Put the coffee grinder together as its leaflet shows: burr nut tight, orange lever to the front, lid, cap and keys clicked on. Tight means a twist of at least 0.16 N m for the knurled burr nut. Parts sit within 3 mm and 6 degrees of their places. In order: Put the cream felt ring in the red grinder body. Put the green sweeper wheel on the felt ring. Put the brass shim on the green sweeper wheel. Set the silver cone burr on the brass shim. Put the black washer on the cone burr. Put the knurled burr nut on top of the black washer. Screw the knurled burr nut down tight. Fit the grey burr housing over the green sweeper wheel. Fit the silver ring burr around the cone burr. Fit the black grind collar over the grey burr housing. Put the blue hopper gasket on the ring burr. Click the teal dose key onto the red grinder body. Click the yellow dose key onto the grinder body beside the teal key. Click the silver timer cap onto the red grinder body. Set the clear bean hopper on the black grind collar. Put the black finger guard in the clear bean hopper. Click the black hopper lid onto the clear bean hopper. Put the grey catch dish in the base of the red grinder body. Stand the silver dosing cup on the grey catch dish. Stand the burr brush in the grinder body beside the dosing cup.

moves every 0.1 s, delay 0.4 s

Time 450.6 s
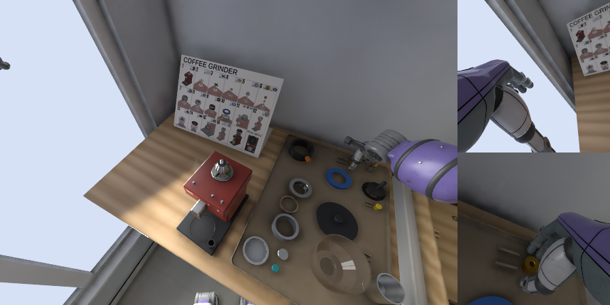C551 R619643349500600500567500574037t515521624i524573625m506573625r490540566e611565262 L389545321500600509498509400096t515512623i521394624m504394625r487393622e374525225 E501551

R501500501t501514496i499493498m500493497r500500497
R500500501r500500497
Ri499494499m500494498r500500497
Rr500500497
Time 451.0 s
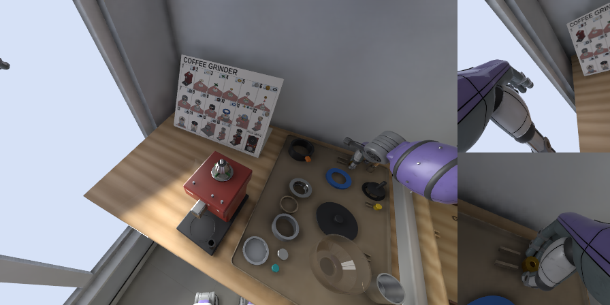C551 R619644349500600500568500574023t515528624i524566625m506567625r490540566e611565262 L389545321500600509498509400096t515512623i521394624m504394625r487393622e374525225 E501551

Rr500500497
R500498500t500506499i499496499m500495499r500501497
R499490499r500501497
R497481498500498500500t500507498
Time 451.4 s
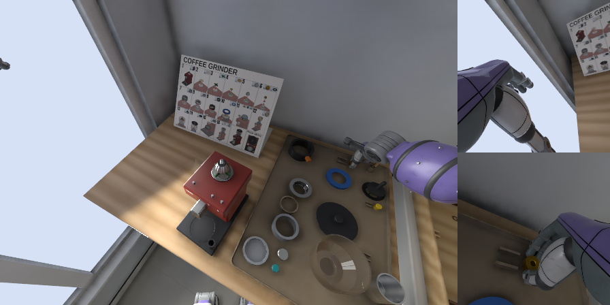C551 R619644349500600500568500574019t515531624i524565625m506565625r490540562e611565262 L389545321500600509498509400096t515512623i521394624m504394625r487393622e374525225 E501551

R486473496500491500500m500496498r500501498
R473469492500485500500
R461471489500483500500
R452476486500482501500t501510497i500495499m500495498r500501500e510484490
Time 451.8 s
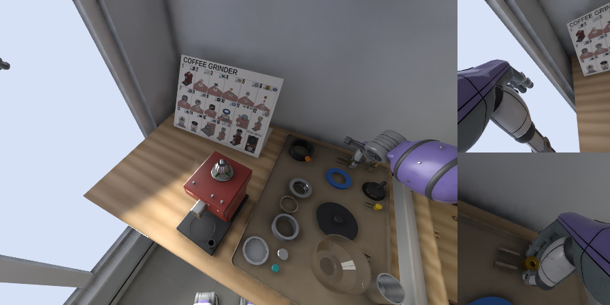C551 R619641349500600500567500574020t515530624i523565625m506565625r490541557e613563261 L389545321500600509498509400096t515512623i521394624m504394625r487393622e374525225 E501551

R449478486499481501500t501512497
R449477487499481501500m499494498
R450478486500481500500t501513497i499494498m499493498
R451479485500481500500i499493498
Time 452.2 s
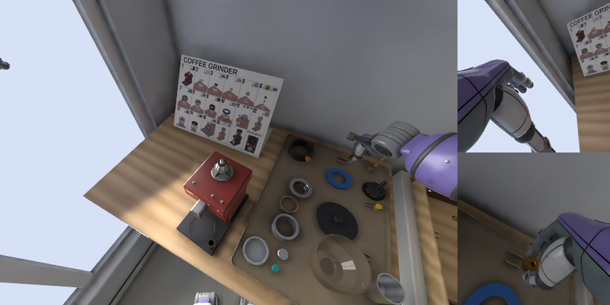C551 R609630346501600500553499585020t515530624i523565625m506565625r490542556e617558256 L389544321500600509498509400096t515512623i521394624m504394625r487393622e374525225 E501551

R450479486499481501500
R449478486499481501500
R449477485500481500500
R450477484500481500500
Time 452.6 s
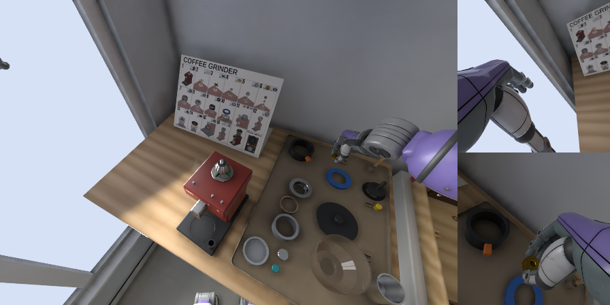C551 R587620340500600500528500596018t515531624i524565625m506565625r490543556e619554254 L389544321500600509498509400096t515512623i521394624m504394625r487393622e374525225 E501551

R450477486499481501500e493500516
R448477488499481501500e490501521
R449476487500482500500e488503524
R448476484500481500500e485504526
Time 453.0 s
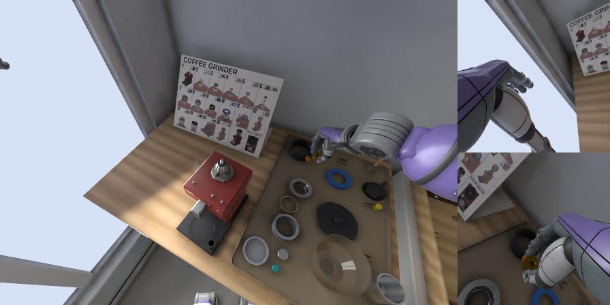C551 R563610333501600500498500600018t515531624i524564625m506564625r490543556e618554256 L389544321500600509498509400096t515512623i521394624m504394625r487393622e374525225 E501551

R450477485499482500500
R450477487500482501500
R449479488500481501500
R448478488500481500500
